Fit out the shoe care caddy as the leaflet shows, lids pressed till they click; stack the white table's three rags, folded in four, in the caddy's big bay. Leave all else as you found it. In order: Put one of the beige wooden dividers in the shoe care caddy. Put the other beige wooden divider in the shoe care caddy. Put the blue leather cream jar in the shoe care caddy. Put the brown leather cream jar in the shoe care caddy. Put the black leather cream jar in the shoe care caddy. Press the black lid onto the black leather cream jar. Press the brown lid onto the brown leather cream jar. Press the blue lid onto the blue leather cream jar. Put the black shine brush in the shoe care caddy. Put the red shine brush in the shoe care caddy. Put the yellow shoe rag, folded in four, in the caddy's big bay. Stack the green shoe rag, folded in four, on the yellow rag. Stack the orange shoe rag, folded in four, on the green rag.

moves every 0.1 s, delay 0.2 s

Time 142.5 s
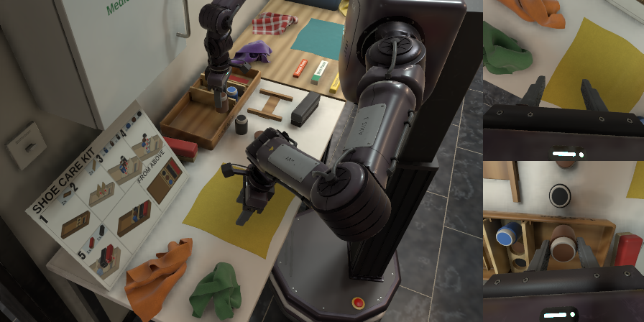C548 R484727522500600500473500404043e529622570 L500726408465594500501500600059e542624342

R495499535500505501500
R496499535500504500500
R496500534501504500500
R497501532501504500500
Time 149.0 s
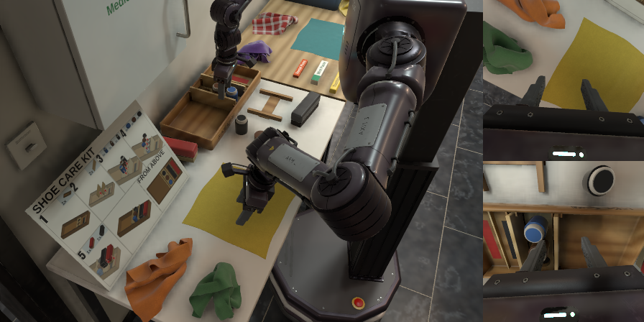C548 R488732536492600503471500404058e538624579 L500726408465594500501500600059e542624342

R517505477501495503500e493505493
R518506477501496503500e492505492
R517506478500496503500e493505492
R513508483500496502500
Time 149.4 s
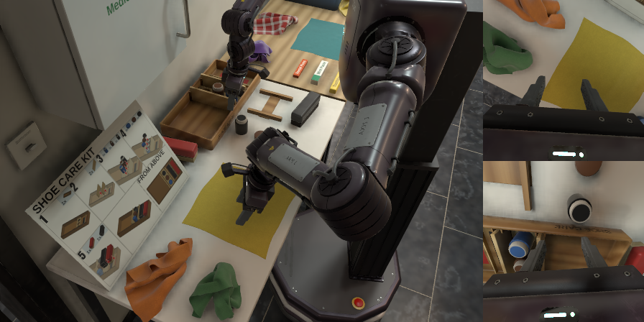C548 R495734524487599503479500402058e536626577 L500726408465594500501500600059e542624342

R510511488500497502500
R506513494
R503515498
R501516500
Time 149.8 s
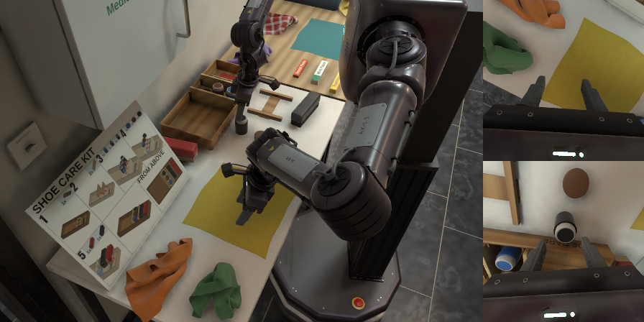C548 R501738516483598503484500401058e534629574 L500726408465594500501500600059e542624342

R501516500
R501514501
R501511501
R501506500
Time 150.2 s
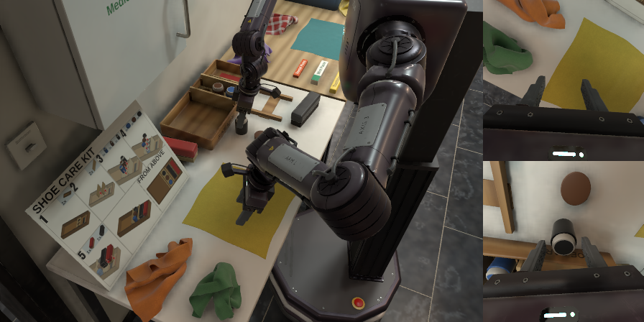C548 R501745516483598503484500401058e533633573 L500726408465594500501500600059e542624342

R501502500
hold
hold
R501500501500500500496
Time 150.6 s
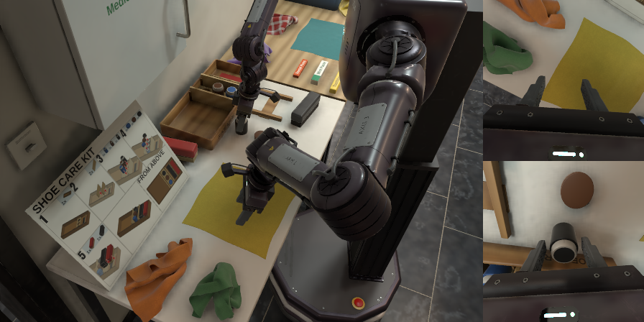C548 R501749516482598502484500401058e533635572 L500726408465594500501500600059e542624342

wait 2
R501499500
hold
R501499500500500500496
hold
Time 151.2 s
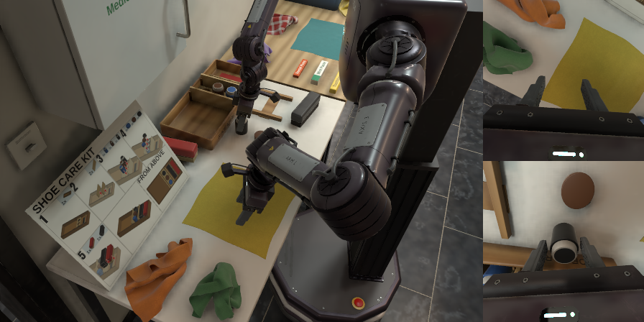C548 R501749516483598502484500401054e533635572 L500726408465594500501500600059e542624342

R501499500500500500496
hold
R501500500500500500496
hold
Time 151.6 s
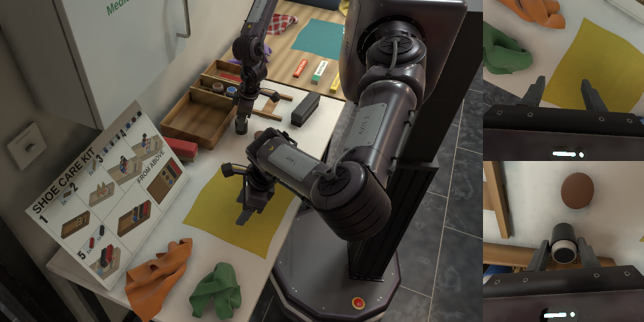C548 R501749516483598503484500401046e533635572 L500726408465594500501500600059e542624342

R501500501500500500496
hold
R501500501500500500496
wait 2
R501499501
R501497501
R500489500e498493501
R500481500e499489503
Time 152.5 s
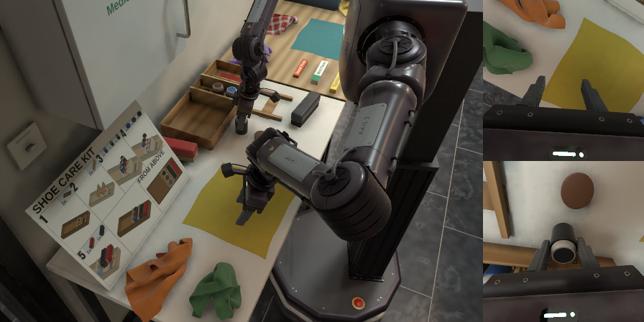C548 R501749516483598503484500401043e533635572 L500726408465594500501500600059e542624342

R501475501e501487505
R500472501e502486506
R496473504500501500500e503488506
R490477508500502500500e502487505
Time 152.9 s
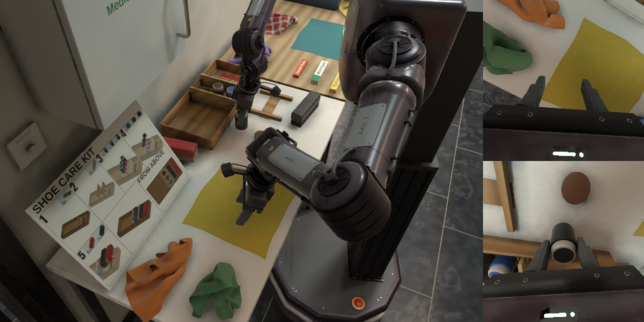C548 R501741516483598503484500401043e533631574 L500726408465594500501500600059e542624342

R481483515500504500500
R473487520500506500500
R470489524500507500500
R470490526500507501500
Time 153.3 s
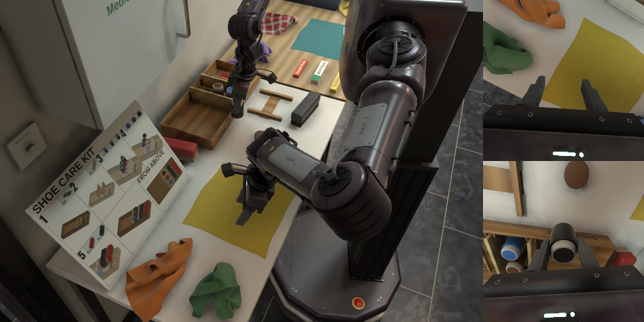C548 R496731520483598503481500402043e535625576 L500726408465594500501500600059e542624342

R472492526500506501500
R476494527500506500500e499494500
R480496529500505500500e500496500
R483498530500504501500e502497502
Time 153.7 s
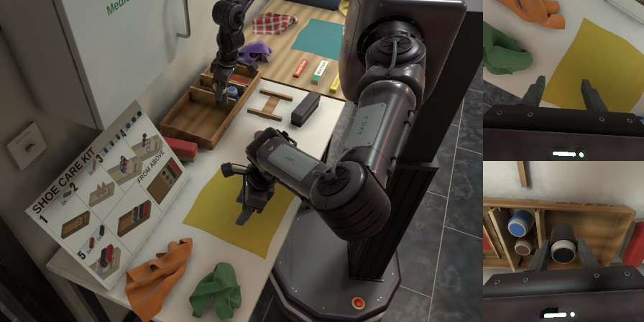C548 R483728531483598505471500404043e536623578 L500726408465594500501500600059e542624342

R486500531500503501500
R487499531500503500500
R486499530500504500500
R487500529501504501500
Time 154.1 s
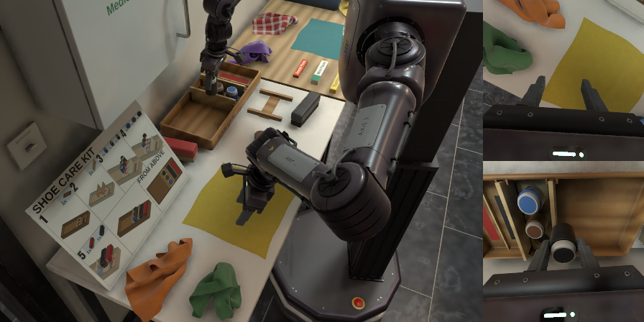C548 R474727544484598506465500406043e538621579 L500726408465594500501500600059e542625342

R489502526
R493504523500502500500
R498508516
R500512509
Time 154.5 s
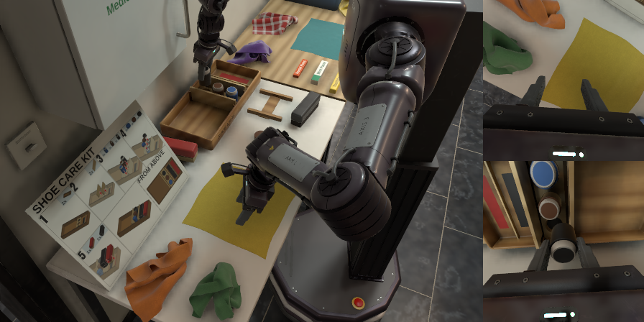C548 R468728557483598507460500408043e538622580 L500726408465594500501500600059e542625342

R502514505
R503515503e495505495
R501515501
R501515500
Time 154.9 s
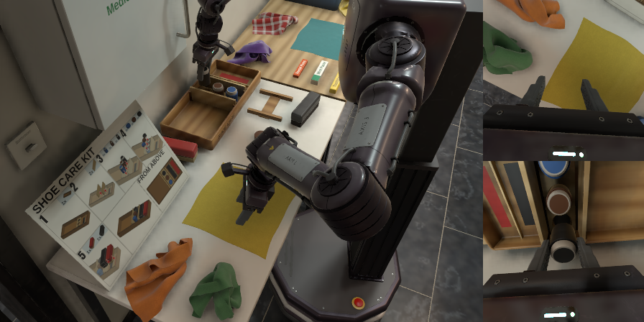C548 R468733562484598507459500409043e538625579 L500726408465594500501500600059e542625342

R502513499
R501509500
R501505500
R501502500
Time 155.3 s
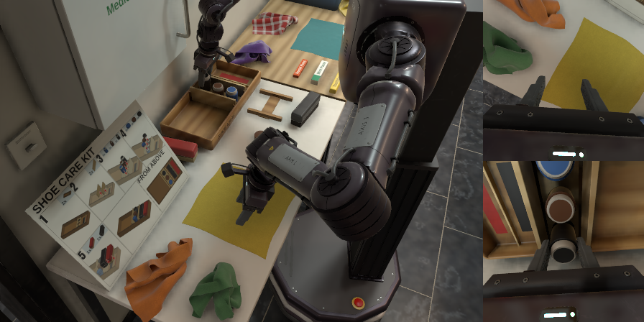C548 R468740562484598507459500409043e537628577 L500726408465594500501500600059e542624342

hold
hold
hold
hold
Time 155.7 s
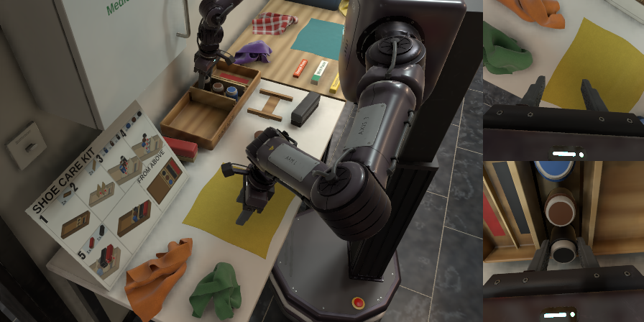C548 R468742562484598507459500409043e536629577 L500726408465594500501500600059e542624342

hold
R500499499
R500500499
R501501499
R501502500
R501502500
R501502500
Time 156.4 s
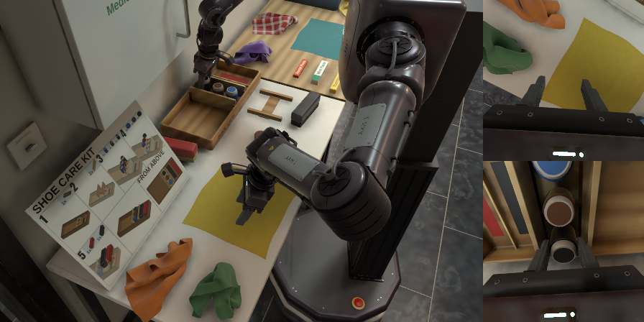C548 R467743562484598507459500409043e536629576 L500726408465594500501500600059e542624342

R501502500
R501502500
R501502500
R502503500
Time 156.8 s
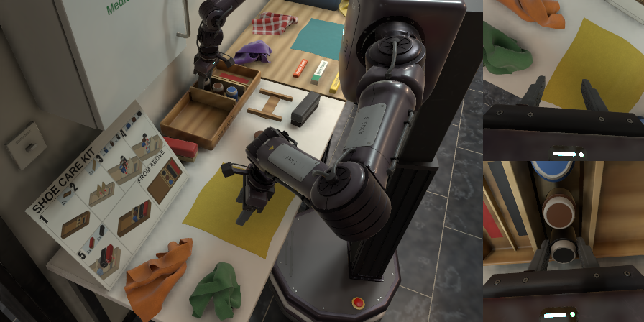C548 R467744562484598507459500409043e536630576 L500726408465594500501500600059e542624342

R501502500
R501502500
R501502499
R501502499
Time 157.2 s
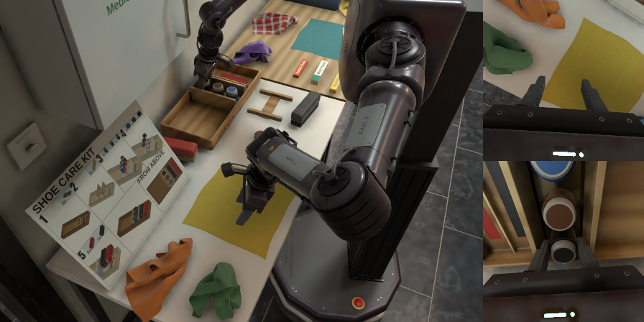C548 R467746562484598507459500409043e535631576 L500726408465594500501500600059e542624342

R502502500
R502502500
R502502500
R501499500
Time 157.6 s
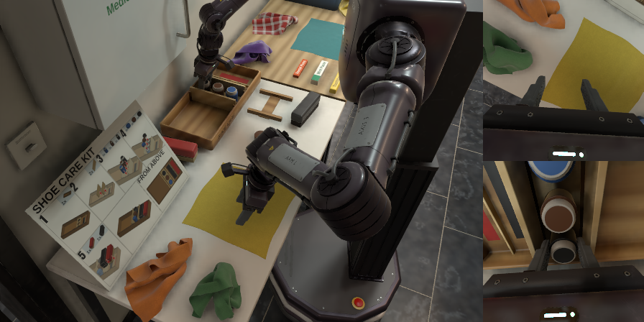C548 R467747562484598507459500409043e535632575 L500726408465594500501500600059e542624342

hold
hold
hold
hold
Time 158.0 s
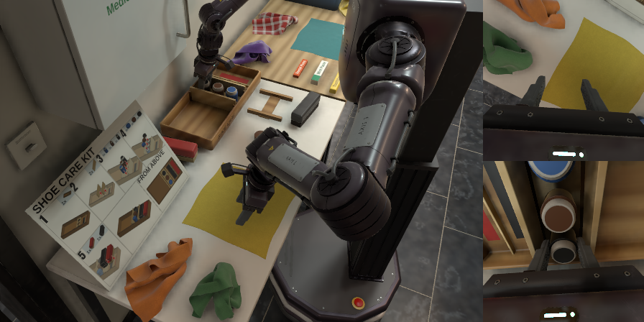C548 R467747562484598507459500409043e535632575 L500726408465594500501500600059e542624342

hold
R501499500500500500514
R502499500500500500507
hold
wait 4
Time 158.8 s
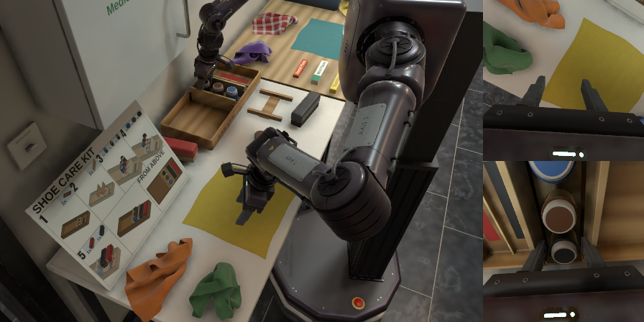C548 R467747562484598507459500409050e535632575 L500726408465594500501500600059e542624342

hold
R501498500
R501496500
R502490500
R503484499
R505479498
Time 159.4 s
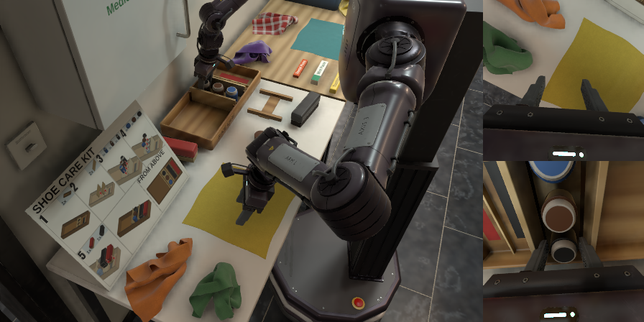C548 R467746562484598507459500409050e535631575 L500726408465594500501500600059e542624342

R506477496500500500504
R512480490500498500500
R518485483500496500500
R525492477500494500500e508493507
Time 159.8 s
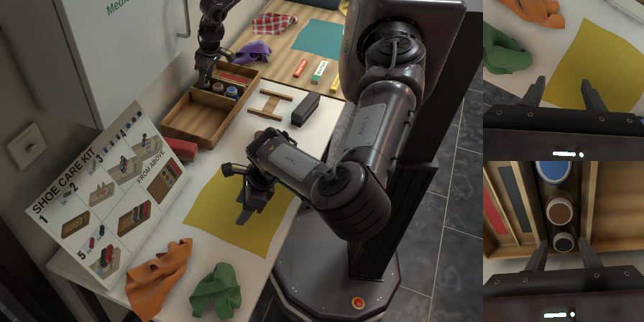C548 R469738561484598507459500409050e538627579 L500726408465594500501500600059e542624342

R529495472500492500506
R531497470500492499500
R531497469500492499500
R531497469500492500500
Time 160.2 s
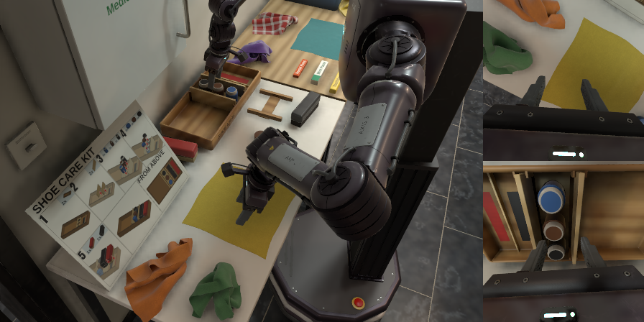C548 R479733551483598506468500405056e543624583 L500726408465594500501500600059e542624342

R531498469500492500504e499498500
R531500470500492500500
R529501470499491500500
R528504470499491499500
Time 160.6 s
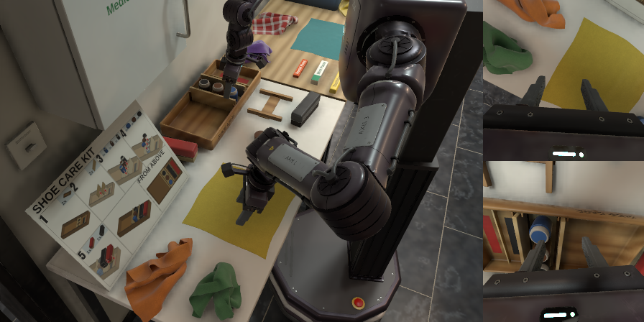C548 R493732538483598504480500402060e544624584 L500726408465594500501500600059e542624342

R527506470500490500500
R527507471500490500500
R526507471500490500500
R526507471500490500500e485508486
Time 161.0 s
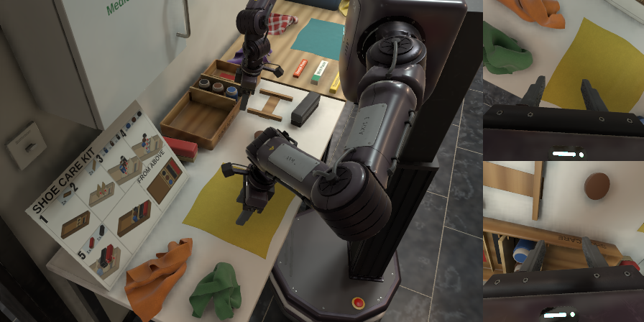C548 R505734524482598501494500400060e542626582 L500726408465594500501500600059e542624342

R527507471500490500500
R526507471500490500500
R526507471500490500500
R527507472500490500500
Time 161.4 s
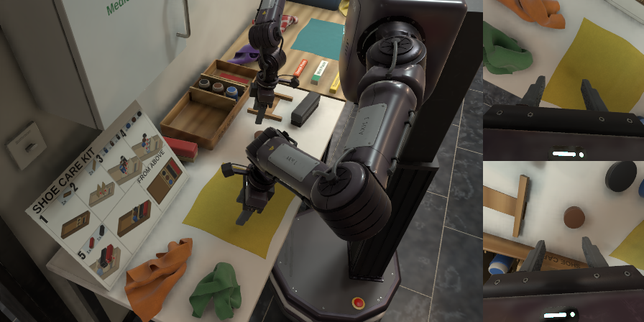C548 R516737511482598499509500400060e537630577 L500726408465594500501500600059e542624342

R527507472499490500500e486513478
R526508472499491500500
R524508473500491500500
R519511480500493500500e497521483
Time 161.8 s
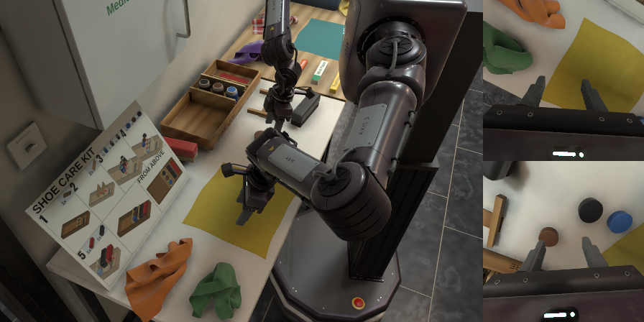C548 R528740498483598496525500403060e530637568 L500726408465594500501500600059e542624342

R512514487500495500500e505521493
R507515494
R503514499
R501509501
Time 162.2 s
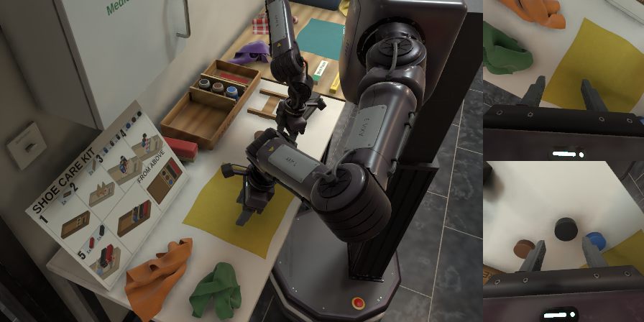C548 R536746488484598494535500406060e529646561 L500726408465594500501500600059e542624342

R501503501
hold
hold
R500501500
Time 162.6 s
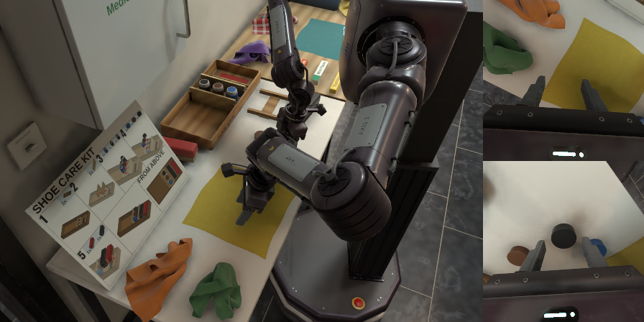C548 R536750488484598494536500407060e530648560 L500726408465594500501500600059e542624342

R500503500500500500503
R501505500
R501508500
R500510500
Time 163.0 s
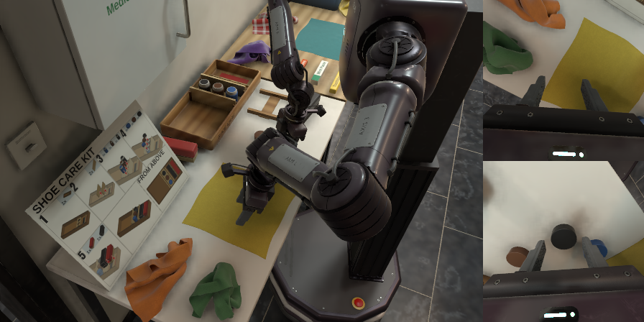C548 R536751488484598494536500407060e530649560 L500726408465594500501500600059e542624342

R500509501500500500503
R501506501500500500495
R501504500
hold
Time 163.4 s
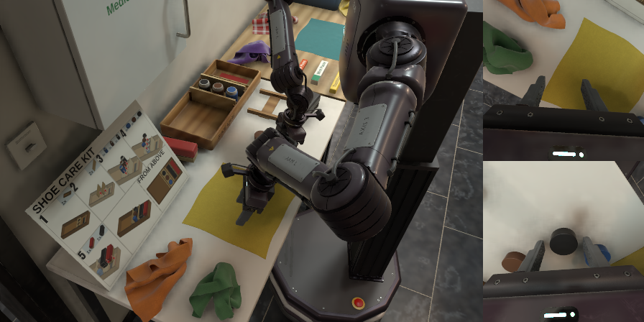C548 R536755488484599494536500407063e530650559 L500726408465594500501500600059e542624342

R501500500499500500505
R501499501
hold
hold
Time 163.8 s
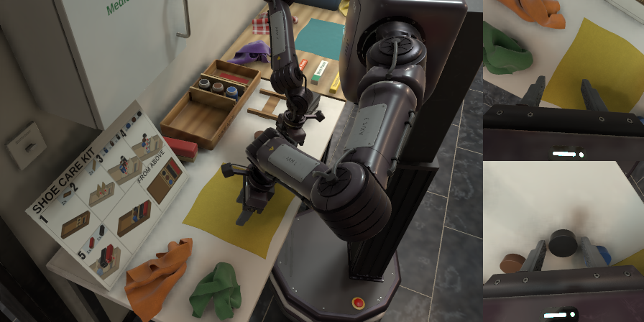C548 R536756487484599494535500407058e530651559 L500726408465594500501500600059e542624342

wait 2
R500500500500500501460
R500500500500500501460
R501499501500500500460
R501499501
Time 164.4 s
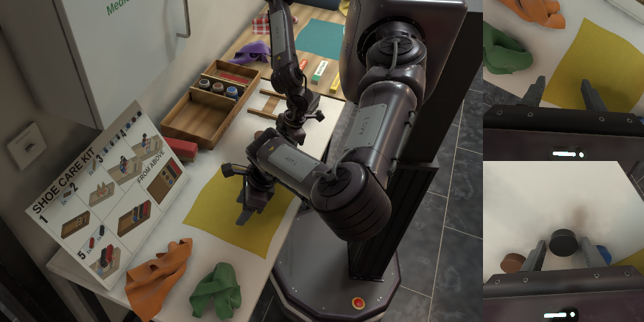C548 R536756487483598494536500407058e530651559 L500726408465594500501500600059e542624342

hold
R501500500500500500460
R501500501500500500490
R501500501500500500490
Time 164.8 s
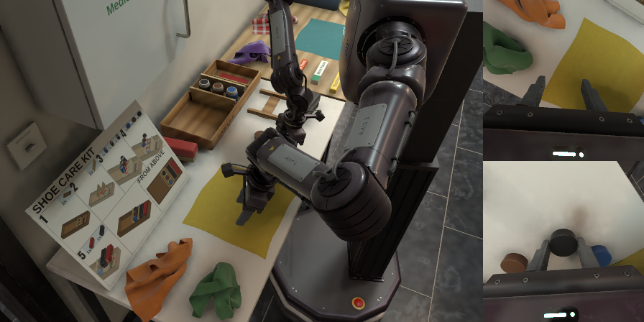C548 R536756487484598494535500407043e530651559 L500726408465594500501500600059e542624342

R501500501500500500490
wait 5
R501499501
R501497501
R501491500
R500484501e497493501
R498480504500501500500e497490503
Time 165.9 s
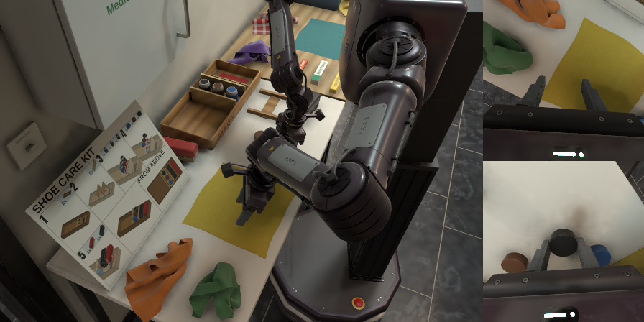C548 R536755488484598494535500406043e530651559 L500726408465594500501500600059e542624342

R496479507500503500500e499489508
R489480515500506500500
R483483524500509500500
R479485530500511500500
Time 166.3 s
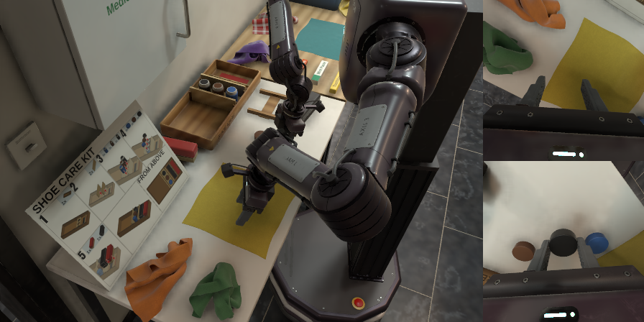C548 R534746490484598494532500405043e530647562 L500726408465594500501500600059e542625342

R476487533500513500500
R475487533500513500500e514481522
R476486533500513500500e514481519
R476486532500513500500e514483517
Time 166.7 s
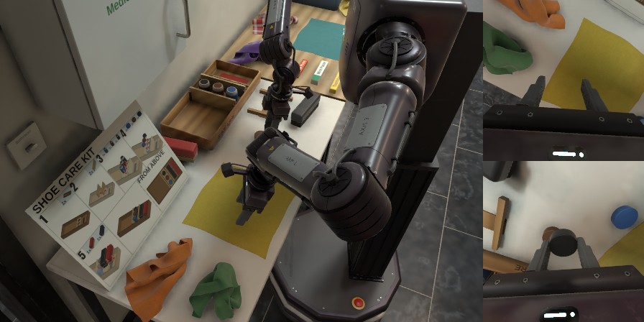C548 R524740503483599497515499401043e535639573 L500726408465594500501500600059e542625342

R475487533501513501500e513485515
R475487533501513500500
R475488533500512500500
R474492532500510500500
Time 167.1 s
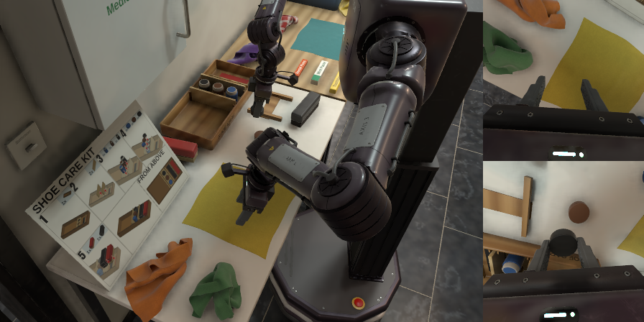C548 R512734518482598501495500400043e542631581 L500726408465594500501500600059e542624342

R472496531500509500500
R470498531500508501500
R470499530500507501500e500494501
R471499530500506500500
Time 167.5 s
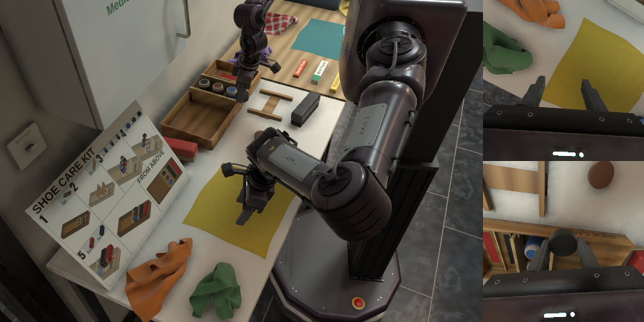C548 R500731532483599503479500402043e547627585 L500726408465594500501500600059e542624342

R470499530500506500500
R469500530500506501500
R470500530501506501500
R471499529501507500500
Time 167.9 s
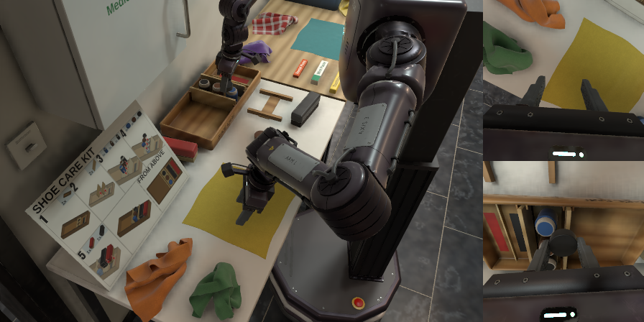C548 R486731546484599505470500405043e547626585 L500726408465594500501500600059e542624342

R472500527500506500500
R476502523500504500500e486501490
R480504517500503501500e485501489
R486506511e489504491
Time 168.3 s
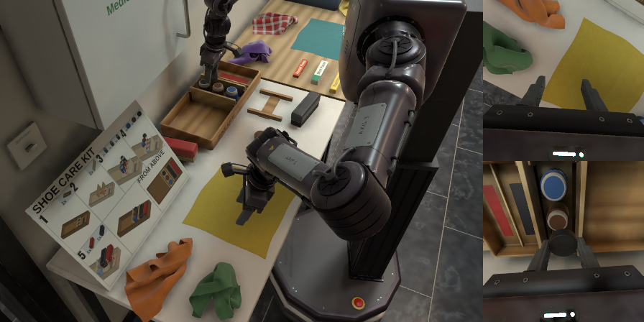C548 R473731558484599506461500408043e543626583 L500726408465594500501500600059e542624342

R493508506
R497508502
R499507500500501500500
R501505500
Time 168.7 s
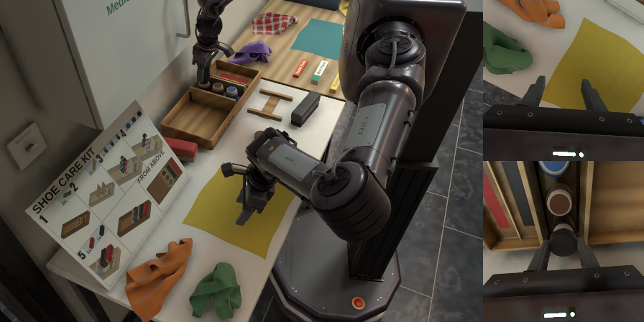C548 R467735563484598507459500409043e539627579 L500726408465594500501500600059e542624342

hold
R501500500
hold
hold
hold
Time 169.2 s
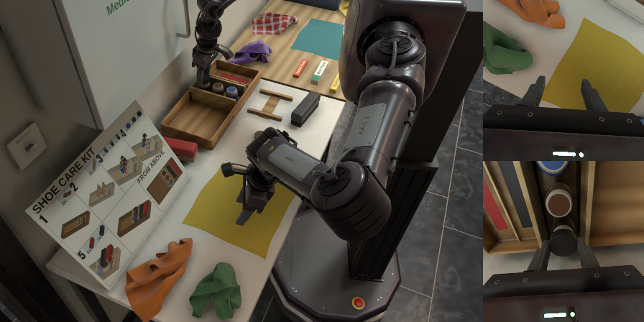C548 R467737563484598507458500409043e538629578 L500726408465594500501500600059e542624342

hold
R502500499
hold
R501501499
R501502500
R501502500
R501502500
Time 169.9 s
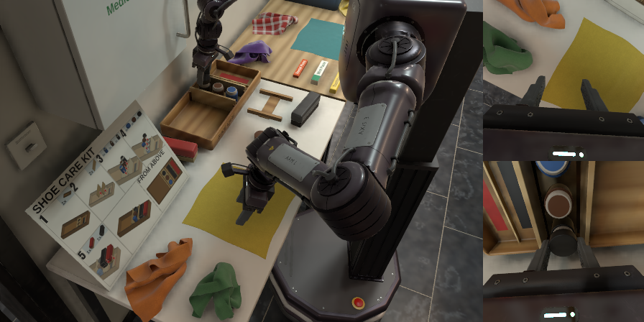C548 R467737562484598507458500409043e538629578 L500726408465594500501500600059e542624342

R502502500
R502502500
R501502500
R501502500
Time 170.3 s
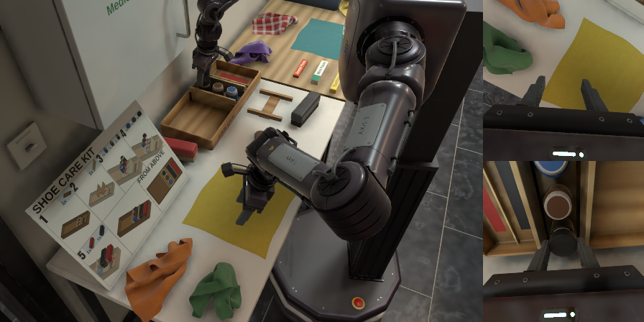C548 R467739562484598507458500409043e538630578 L500726408465594500501500600059e542624342

R501502500
R501502500
R501502499
R501502499
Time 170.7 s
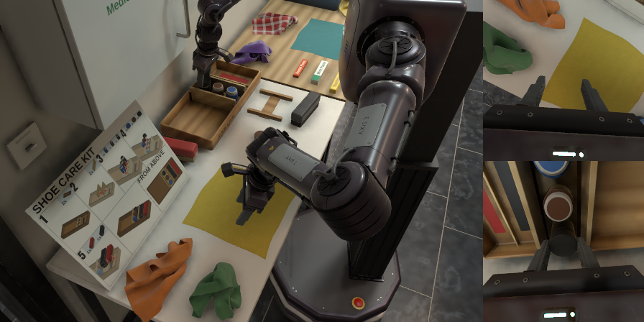C548 R467740562484598507458500409043e538631578 L500726408465594500501500600059e542624342

R501502500
R501502500
R501499500
hold
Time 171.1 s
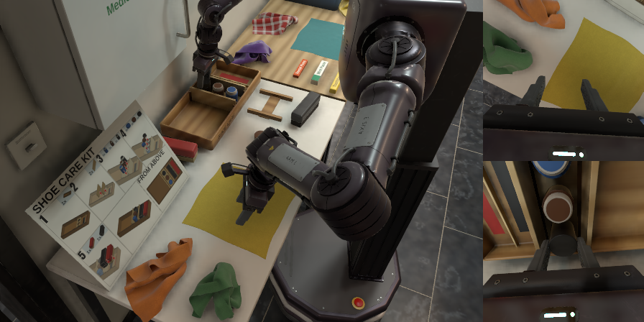C548 R467741562484598507458500409043e537631577 L500726408465594500501500600059e542624342

hold
hold
hold
hold
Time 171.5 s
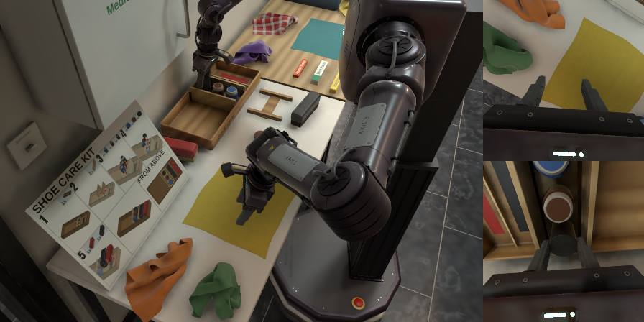C548 R467741562484598507458500409043e537631577 L500726408465594500501500600059e542624342

hold
R502501499
R502504499
R502507500
R502509500
R502510499
R502511499
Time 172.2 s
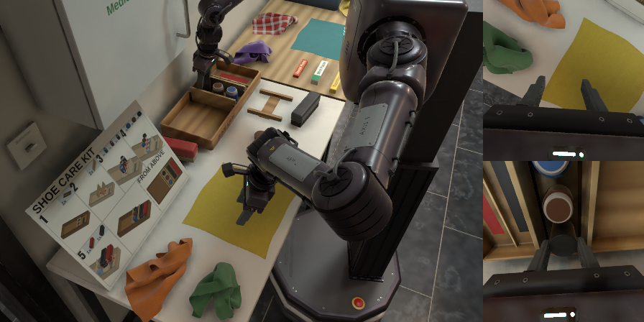C548 R467741562484598507458500409043e537632577 L501726408465594500501500600059e542624342

R502512499
hold
R502513500
hold
hold
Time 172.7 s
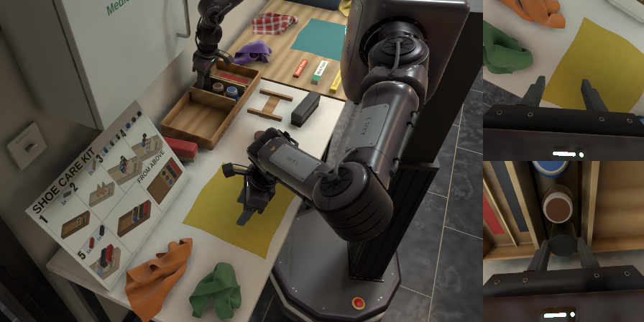C548 R467741562484598507458500409043e537632576 L501726408465594500501500600059e542624342

R502512500
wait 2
R502509499
R502507499
R502505499
R502503499499499500514
R502503499500499500508
